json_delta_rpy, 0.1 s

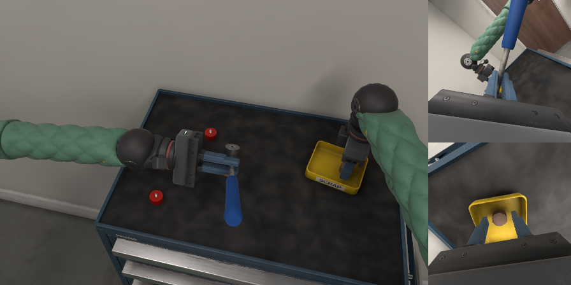R 829 -479 34, -1 0 -100, -100 3 1, 50. L 645 -244 148, 14 -99 0, -46 -7 -88, 10. Camera 177 -386 817, 59 23 -77, 36 -93 0

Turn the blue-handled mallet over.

{"right": {"position": {"x": 1.0, "y": -0.2, "z": 5.3}}, "left": {"position": {"x": 2.1, "y": 0.1, "z": 2.7}, "rotation": {"roll": -0.7, "pitch": 3.4, "yaw": 0.0}, "grip": 0.00}}
